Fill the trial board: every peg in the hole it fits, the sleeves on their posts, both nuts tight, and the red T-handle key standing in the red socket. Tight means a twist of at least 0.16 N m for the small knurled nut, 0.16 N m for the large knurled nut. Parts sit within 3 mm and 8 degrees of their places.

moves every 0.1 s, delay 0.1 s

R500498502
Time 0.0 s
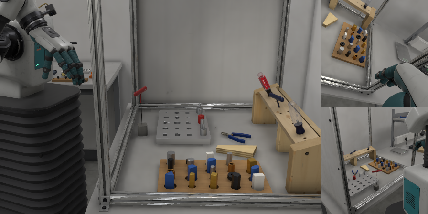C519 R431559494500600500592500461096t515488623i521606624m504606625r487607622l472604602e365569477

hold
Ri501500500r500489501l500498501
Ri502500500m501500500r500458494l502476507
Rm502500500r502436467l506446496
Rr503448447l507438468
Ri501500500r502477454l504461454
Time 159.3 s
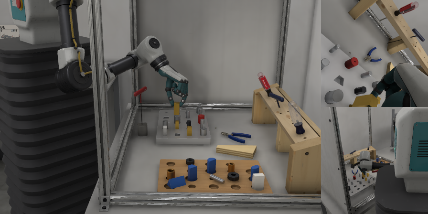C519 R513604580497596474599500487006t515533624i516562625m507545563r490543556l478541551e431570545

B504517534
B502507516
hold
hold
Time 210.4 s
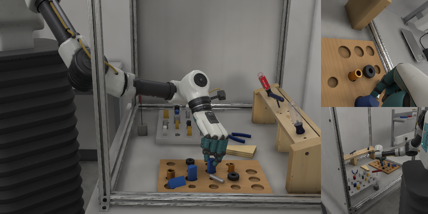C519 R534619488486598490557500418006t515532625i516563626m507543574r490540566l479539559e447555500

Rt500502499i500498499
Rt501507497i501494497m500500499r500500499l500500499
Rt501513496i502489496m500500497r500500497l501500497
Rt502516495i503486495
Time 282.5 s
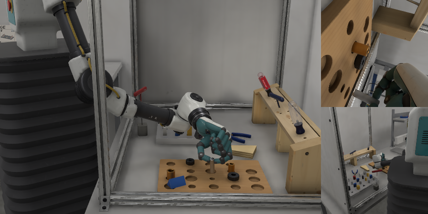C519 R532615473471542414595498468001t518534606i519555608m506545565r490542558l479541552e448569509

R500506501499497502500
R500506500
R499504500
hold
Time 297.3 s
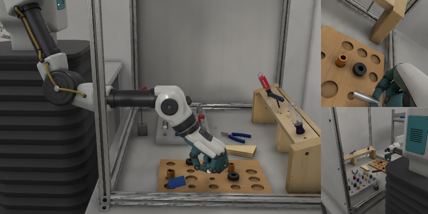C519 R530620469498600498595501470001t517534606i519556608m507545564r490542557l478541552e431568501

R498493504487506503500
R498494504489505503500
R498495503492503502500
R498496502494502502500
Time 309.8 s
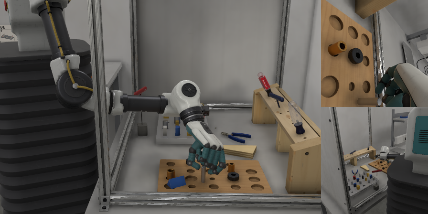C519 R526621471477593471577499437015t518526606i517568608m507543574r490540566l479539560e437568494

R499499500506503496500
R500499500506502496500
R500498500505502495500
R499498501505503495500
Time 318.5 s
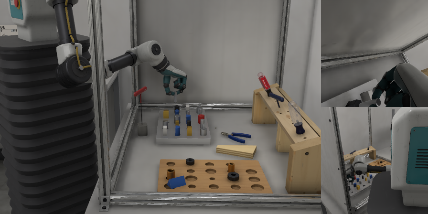C519 R514608609512599489584496554002t517532607i519554608m507545563r490543556l478542551e425569553

hold
hold
R493499502
R486499503
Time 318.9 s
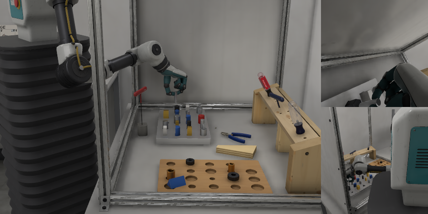C519 R514608609512599489584496554002t517532607i519554608m507545563r490543556l478542551e424569553

R481500503
R480502502
R485508502
R491514501
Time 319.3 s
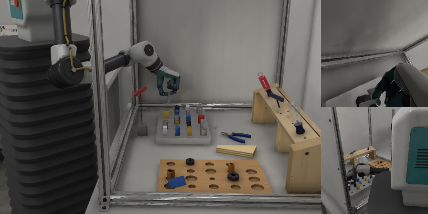C519 R506610609512599489584496554002t517532607i519554608m507545563r490543556l478542551e417571554

R497515501
R499514501
R500512501
R500510501
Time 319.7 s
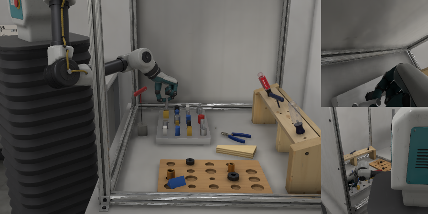C519 R506617609512599489584496554002t517532607i519554608m507545563r490543556l478542551e414571556

R500506501
hold
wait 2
R499500502
R499501502
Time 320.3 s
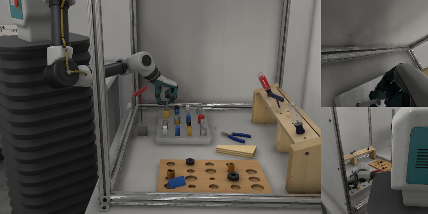C519 R506618609512599489584496554002t517532607i519554608m507545563r490543556l478542551e413572557

R500501502
R500501502
R500502502
R500502502
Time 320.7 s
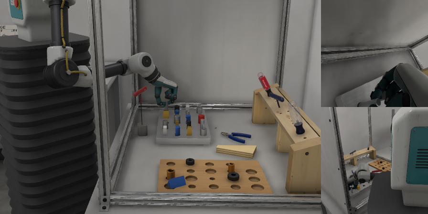C519 R505620610512599489584496554002t517532607i519554608m507545563r490543556l478542551e413572558

R500502501
hold
R499501501
hold
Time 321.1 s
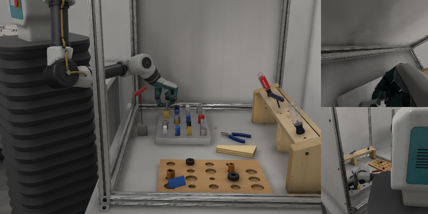C519 R506621610512599489584496554002t517532607i519554608m507545563r490543556l478542551e413572558

R500499501
hold
hold
R500500501
R500502501
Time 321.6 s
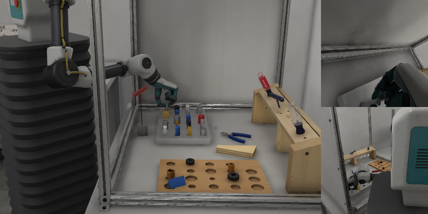C519 R506621610512599489584496554002t517532607i519554608m507545563r490543556l478542551e413572558

R499504502
R499504502
R500503501499500500500
R500502500
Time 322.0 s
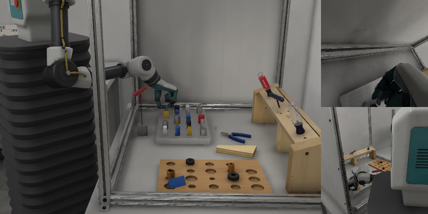C519 R505623610512599489584496554002t517532607i519554608m507545563r490543556l478542551e413573559

R500501501
hold
R500499501
hold
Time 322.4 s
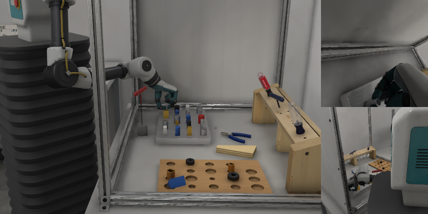C519 R505624610512599489584496554002t517532607i519554608m507545563r490543556l478542551e412573560

Rt500501500i501495497
Ri500498499
Rt500499500i500501500
Rt500496500i500503500
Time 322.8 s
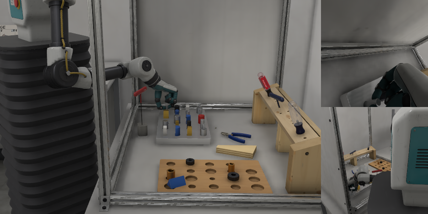C519 R505624610512599489584496554003t517532607i519555609m507545563r490543556l478542551e412573560

Rt500494500i500505500
Rt500492501i499511499m500499505r500498504l501498503
Rt500498499i499509499m500498507r500499504l501497504
Rt500503499i499505499m499499509r500498507l500498504
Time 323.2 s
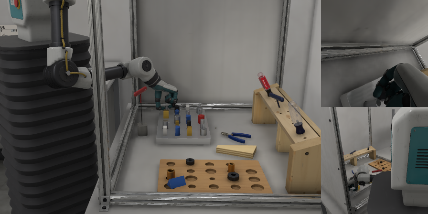C519 R506624610512599489584496554015t517524607i518564608m507543567r490541559l479540553e412573560

hold
Rm500501504r500500504l500500502
Rr500500502
Rm500500502r500500502l500500502
hold
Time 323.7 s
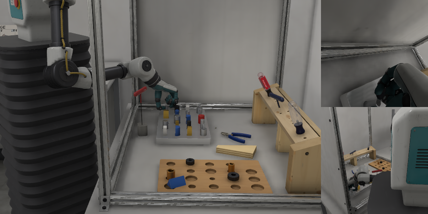C519 R506624610512599489584496554010t517529606i517565608m506543574r490541565l478540557e413573560

R499498501t500495500i500505500r500500502l500500502
R499492501
R500483501i499504500l501499502
R501474501500501500500
R501469499500502500500
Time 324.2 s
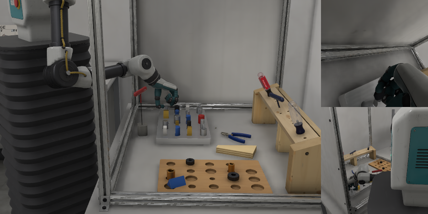C519 R506619610512599488584496554017t517524606i517570608m506543574r490541566l479539559e414572558

R505472493501505501500
R509480486502509501500
R514488480502513501500
R516493477502516501500
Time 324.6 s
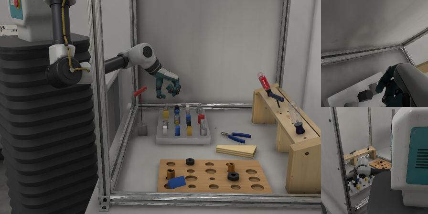C519 R508609606510599490589496546017t517524606i517570608m506543574r490541566l479539560e420568550

R518495475502517500500
R518494474502518500500
R518494474502518501500
R519495474502519501500
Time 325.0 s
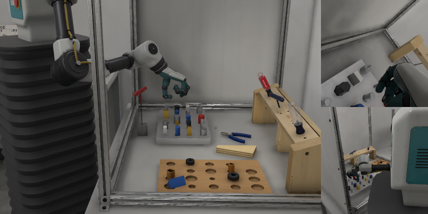C519 R515607594507599491598495522017t517524606i517570608m506543574r490541566l479539560e428561541

R519496474502518500500
R518496473502518500500
R518495472502518501500
R518495472502518501500
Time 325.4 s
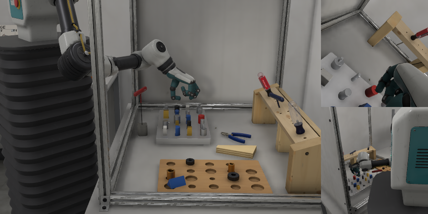C519 R523606583504600494600496495017t517524606i517570608m506543574r490541566l479539560e436554534

R518495473502518500500
R517496474502518500500
R517495474502518501500
R517495474502517501500
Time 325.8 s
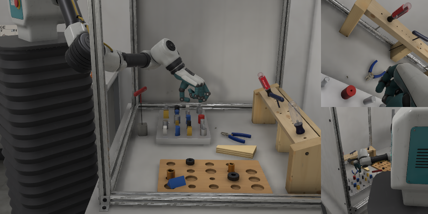C519 R530605571501600497595498469017t517524606i517570608m506543574r490541566l479539560e443547530

R516495477502515500500
R513496481502513500500
R509497486501510500500
R506497491500507500500
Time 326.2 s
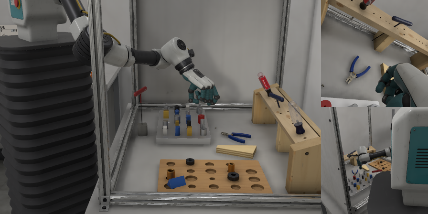C519 R537604561500600500586500450017t517524606i517570608m506543574r490541566l479539560e448543529

R503497496500503500500
hold
hold
hold
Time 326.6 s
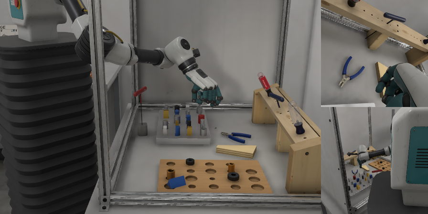C519 R538603559500600500584500446017t517524606i517570608m506543574r490541566l479539560e448542529

B500498496
B499493485
B497485470
B494477455
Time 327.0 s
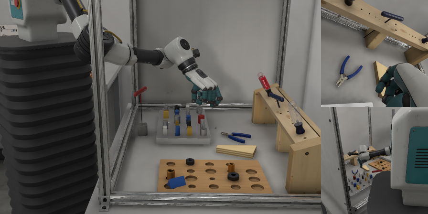C519 R537603554500600500583500444017t517524606i517570608m506543574r490541566l479539560e446542524

B492471443
B491467434
B491465429
B491465429
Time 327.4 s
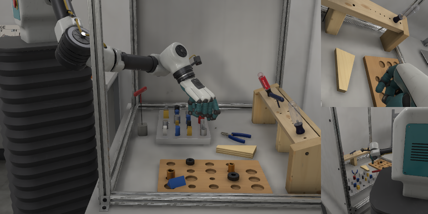C519 R528604515500600500571500430017t517524606i517570608m506543574r490541566l479539560e431542501

B491467432
B492470439
B494475450
B496482464
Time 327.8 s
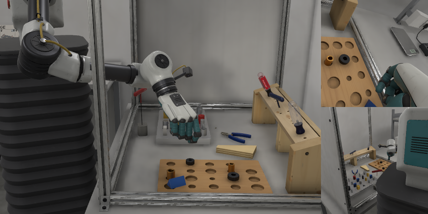C519 R509603476500600500557500418017t517524606i517570608m506543574r490541566l479539560e413542482

B498491481
hold
hold
hold
